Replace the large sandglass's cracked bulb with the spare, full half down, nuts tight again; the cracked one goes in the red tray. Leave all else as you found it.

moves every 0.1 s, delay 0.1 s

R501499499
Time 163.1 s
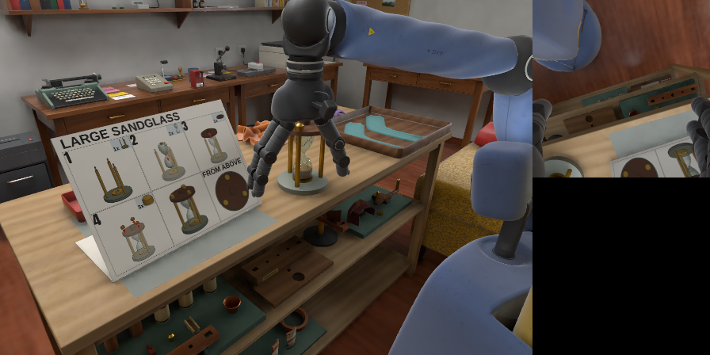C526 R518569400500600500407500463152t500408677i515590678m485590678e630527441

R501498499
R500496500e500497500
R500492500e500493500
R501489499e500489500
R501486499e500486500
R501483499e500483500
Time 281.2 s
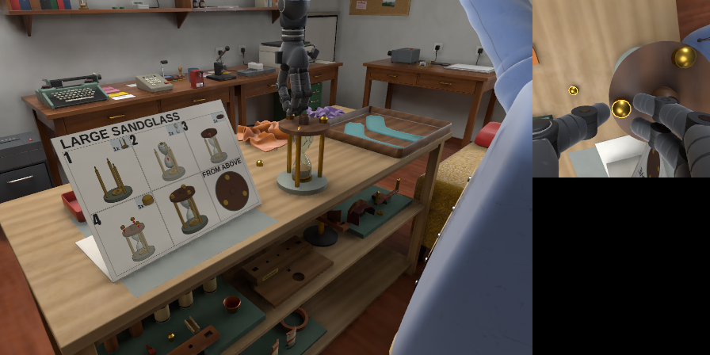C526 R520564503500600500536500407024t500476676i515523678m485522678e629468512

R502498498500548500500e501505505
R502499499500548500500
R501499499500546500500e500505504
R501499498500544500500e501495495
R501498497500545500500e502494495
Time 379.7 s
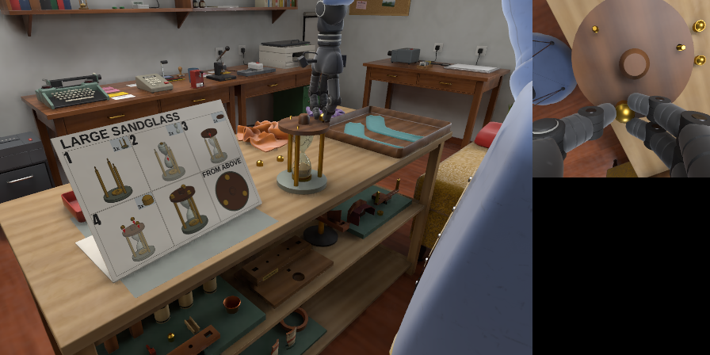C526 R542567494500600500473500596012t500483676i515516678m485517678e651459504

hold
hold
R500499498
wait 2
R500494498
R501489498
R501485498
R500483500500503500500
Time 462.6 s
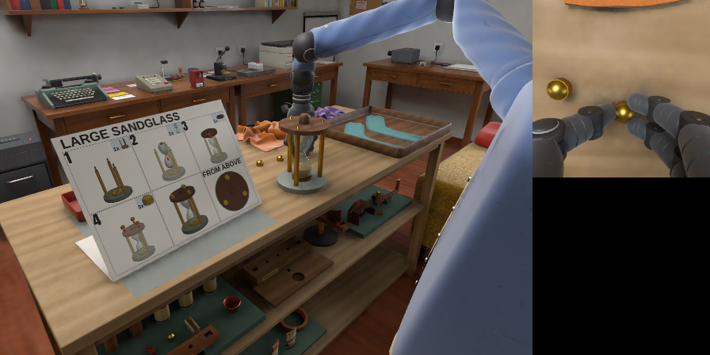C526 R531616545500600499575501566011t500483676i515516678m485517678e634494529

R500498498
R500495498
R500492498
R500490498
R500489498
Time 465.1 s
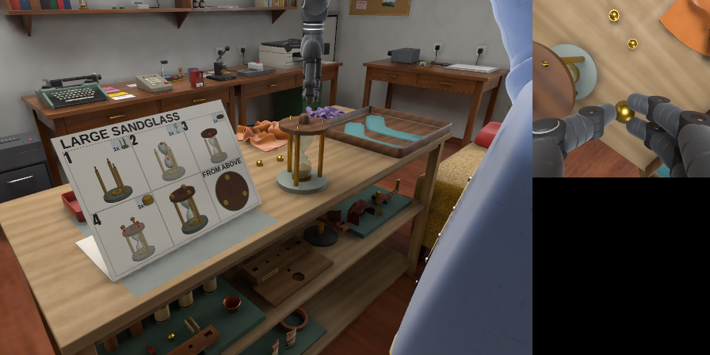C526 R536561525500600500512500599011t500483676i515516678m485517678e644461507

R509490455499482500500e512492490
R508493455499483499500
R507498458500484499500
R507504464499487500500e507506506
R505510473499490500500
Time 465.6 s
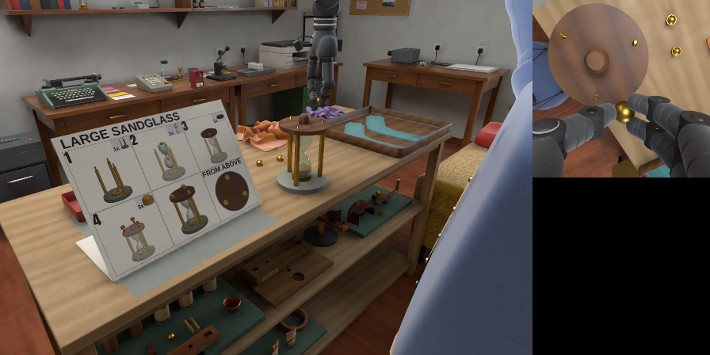C526 R541558502501600501480499598011t500483676i515516678m485517678e650456501

R504513480499493500500
R502512485499495500500
R501509490499497500500
R500504495
hold
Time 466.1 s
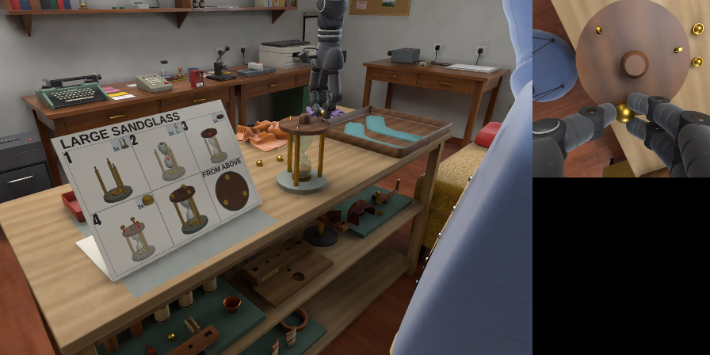C526 R542564494501600500470500595011t500483676i515516678m485517678e651458504

hold
R500499498
R500501498
R500502499
R500501499
R500501499
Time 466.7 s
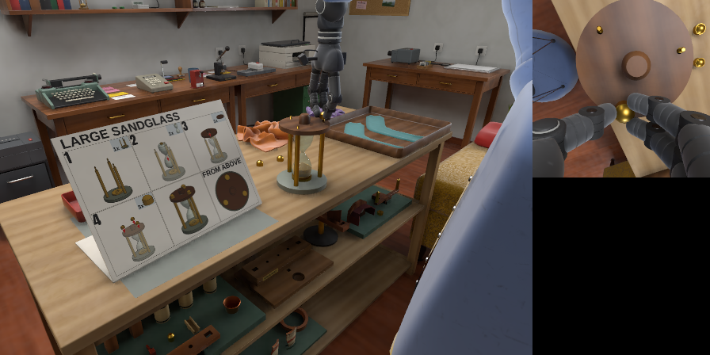C526 R542565494500600500470500595011t500483676i515516678m485517678e651459504

R499501499
R499501499
R500501499
R500501499
R500502499
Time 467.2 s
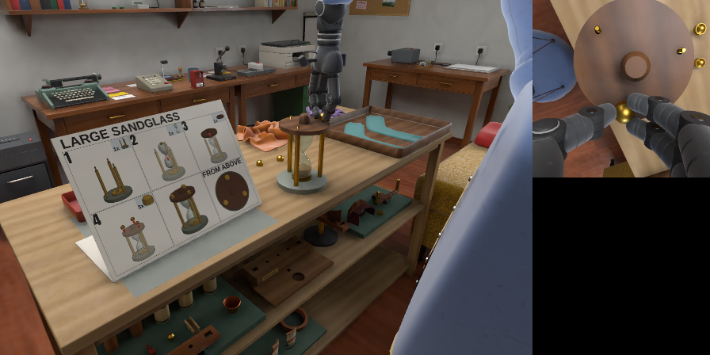C526 R542566494500600500470500595011t500483676i515516678m485517678e651460505

R500503499
R500503499
hold
R500500499
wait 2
R500500499500504500500
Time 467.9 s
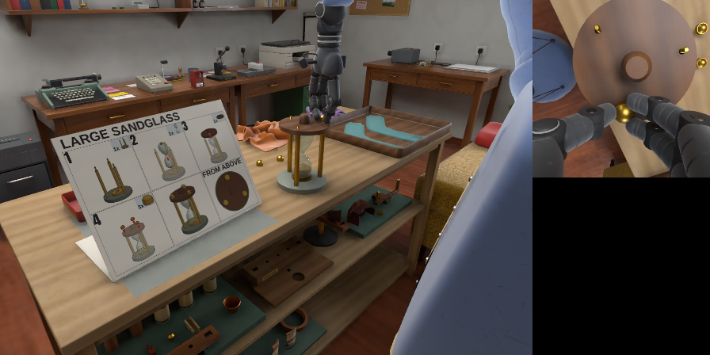C526 R542567494500600500470501595011t500483676i515515678m485516678e651460505

R500500499500508500500
R500500499500513500500
R500500499501517500500
R500500499501522500500
R500500498500527500500e501505503
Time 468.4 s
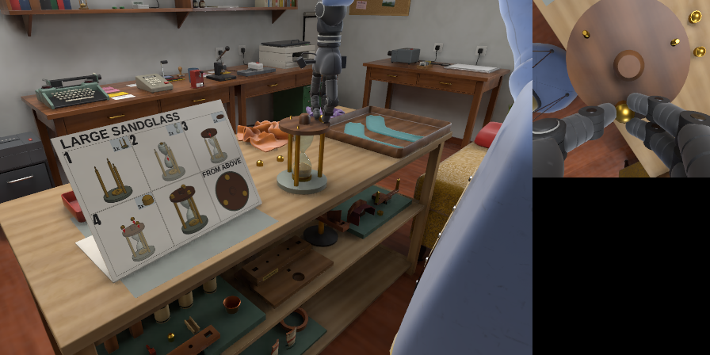C526 R542567494500600499487501599011t500483676i515515678m485516678e651461506

R500500499500532500500
R500500498500536500500
R500500498500537500500e499505506
R500500499500538500500
R500500499501538499500
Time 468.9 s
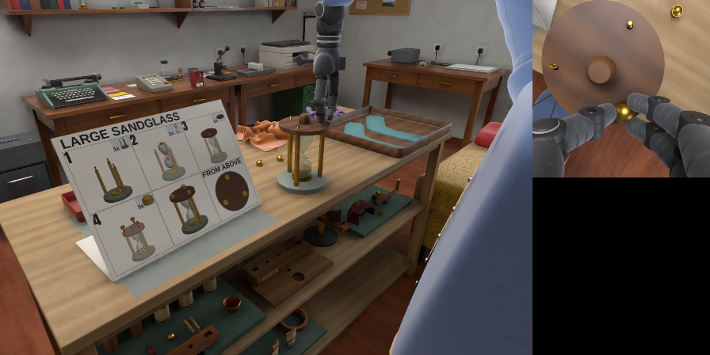C526 R542567494500600499544501590011t500483676i515516678m485517678e651463508

R500500499500538499500e498506504
R500500499500538500500
R500500499500538500500
R501500499500538500500e500506505
R501500499500538500500
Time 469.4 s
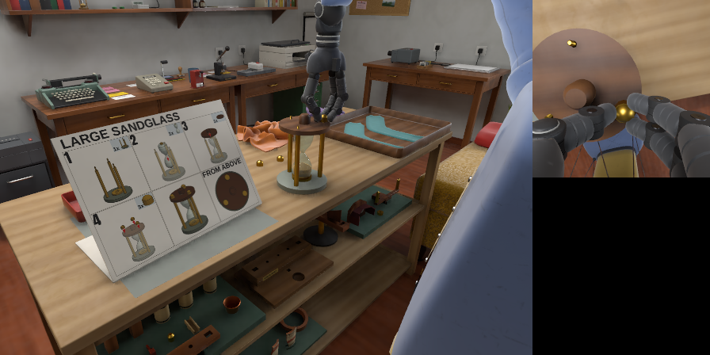C526 R541567495500600499591501540011t500483676i515516678m485517678e650466510

R501500499500538500500e500503503
R501500499500538499500e500493494
R501500499500538499500e500492493
R501500498500538500500
R501500499500538500500e501506504
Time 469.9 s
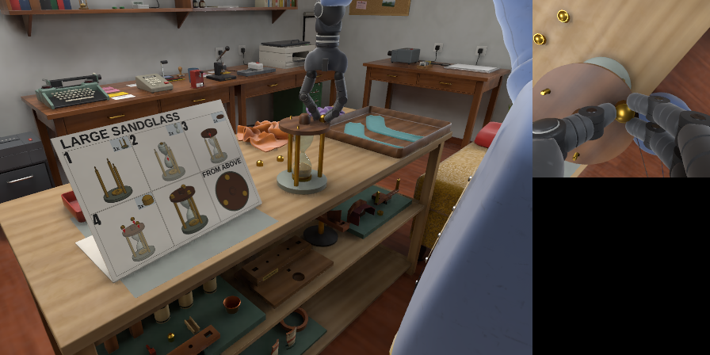C526 R542567495500600500596500472011t500483676i515516678m485516678e650464509

R501500499500538500500
R501500498500538500500
R501500498500538500500e500505505
R501500498500538499500
R500500498500538499500e499503502
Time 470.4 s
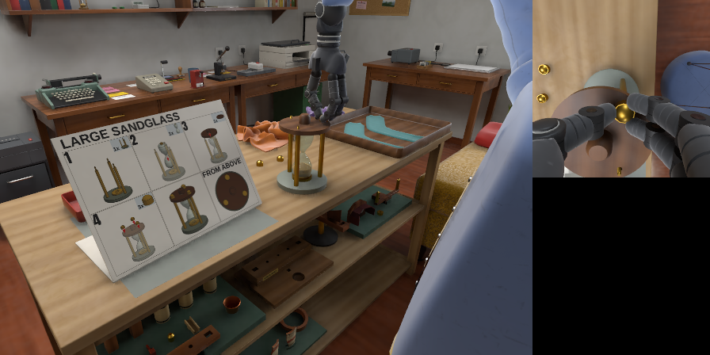C526 R542567496499600500556500417011t500483676i515516678m485516678e651466510

R500500498500538500500e502494494
R500500498500538500500t500511496i500490496e502493494
R500500498500538500500
R500501498500538500500e501506505
R500500498500538500500
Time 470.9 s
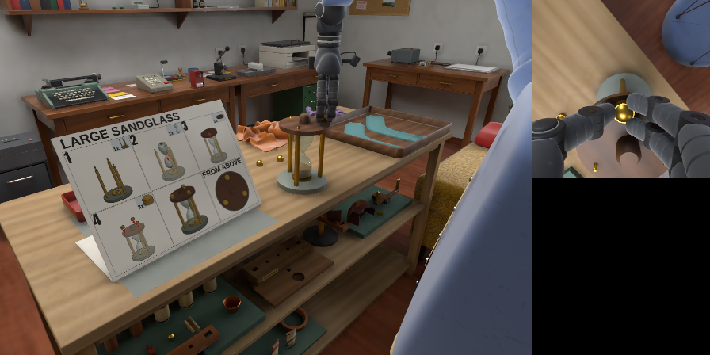C526 R543567495500600500490500401011t500483677i515515678m485516678e651465509

R500500498500538500500e501506505
R500500498500538500500
R500500498500538500500e501507505
R500500498500538500500e502504503
R499500498500538500500e503494494
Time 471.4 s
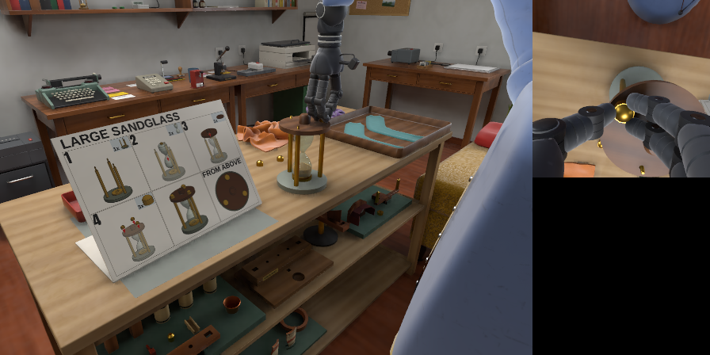C526 R543567495500600501428501431011t500483677i515515678m485516678e651466511

R499500497500538500500e502493494
R499500497500538500500
R499500498500538500500e502505505
R500500498500538501500
R500500498500537501500e503506505
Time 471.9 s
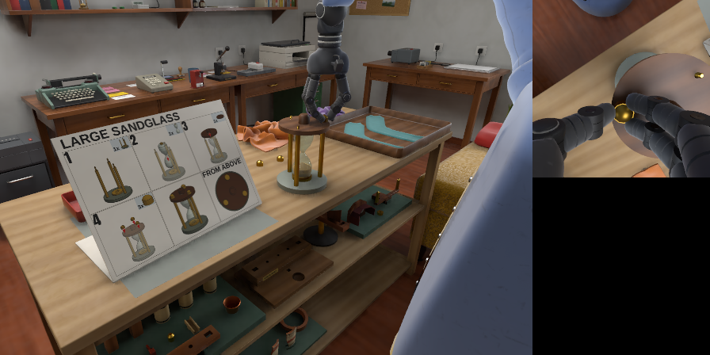C526 R543567495501600500400501493011t500482677i515515677m485516678e650465509

R500500498500537500500
R500500498500538500500
R500500498500537500500e501506505
R500500498500530500500
R500500498500522500500
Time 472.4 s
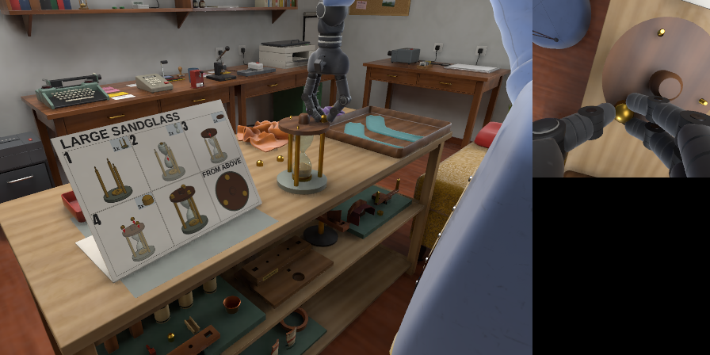C526 R543567494500600500419500558011t500482677i515515677m485516678e651467511

R500500498500512500500
hold
Rt500513495i500492497
hold
Rt500510497i500494498m500493498
Rt500503499i500498499m500498499
Rt500499500i500501500m500501500
Rt500497500i500502500m500502500
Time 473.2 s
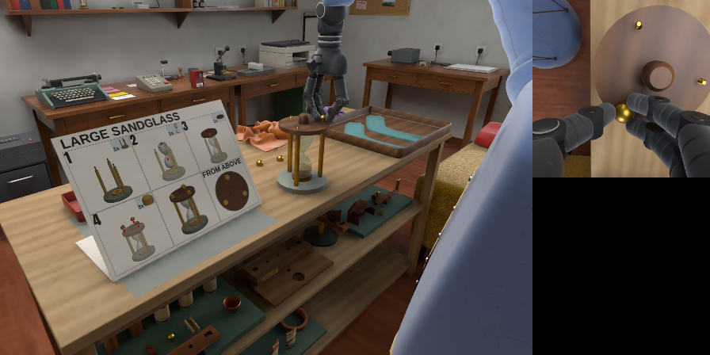C526 R543567494500600500432501573012t500482677i515516678m485517678e650468512

Rt500496500i500503500m500503500
Rt500496500i500504500m500504500
Rt500496500i500506500m500505500
hold
Ri500503500m500502500
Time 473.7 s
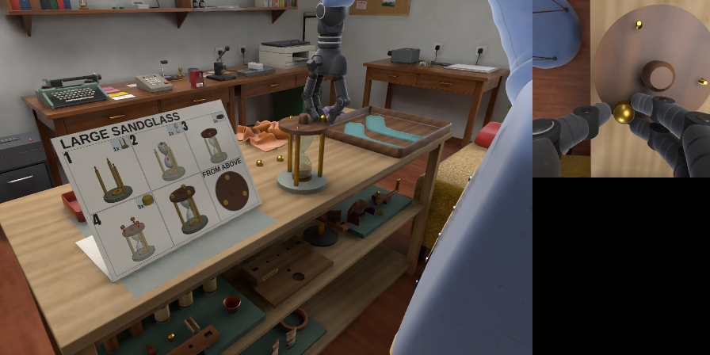C526 R543568494501600500432501573023t500477677i515521678m485522678e650468512

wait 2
R500498499
R500497499
R500495498
R500492498500499500500
R500491499500490500500e503496496
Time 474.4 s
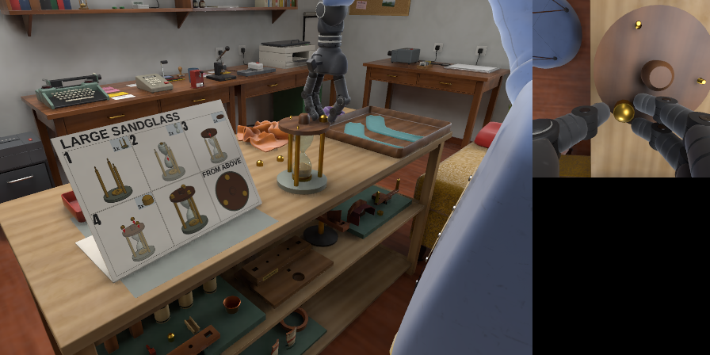C526 R543567494500600500432501573025t500476677i515523678m485523678e650467512

R500492499501478500500
R500495499501466500500
R500497499500457500500e503497497
R500499500500453500500
R500498500500452500500e503496496
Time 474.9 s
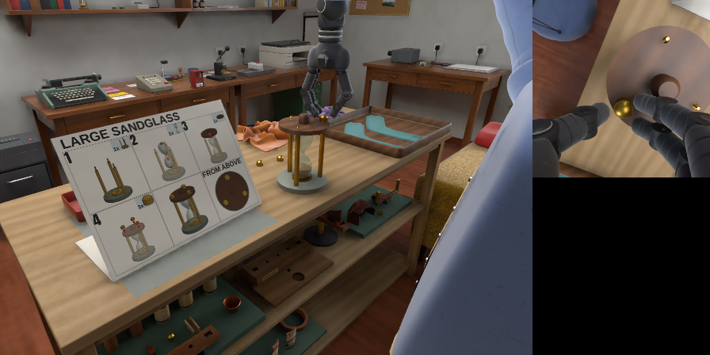C526 R543564494500600500406500535025t500476677i515523678m485523678e651465509

R500499500500452500500
R500498500500453500500e502496497
R500499500500453500500
R499499500500452500500e501496496
R499499500500452500500
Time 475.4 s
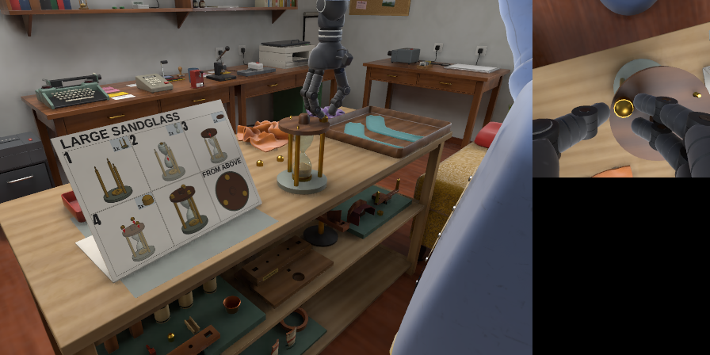C526 R543564495500600500414500449025t500476677i515523678m485523678e652462507

R499498499501453500500e500495495
R499499499501453500500
R498499499500452500500e500495495
R498499499500453500500
R498498499500452500500e500495495
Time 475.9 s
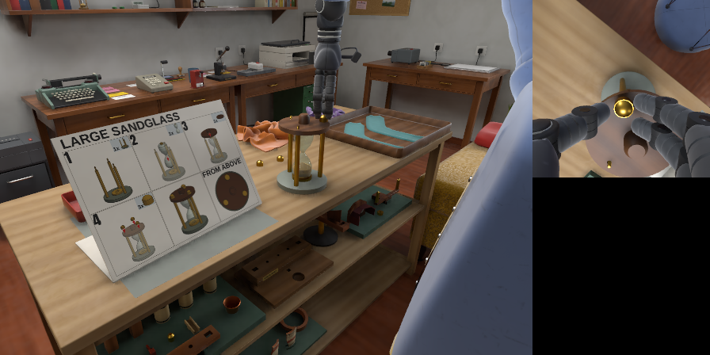C526 R542564495500600500486500401025t500476677i515523678m485523678e651459504

R498498498500451500500
R498499497500450500500e500494495
R499499498500450500500
R499498498500451501500e501494494
R499498497500451501500
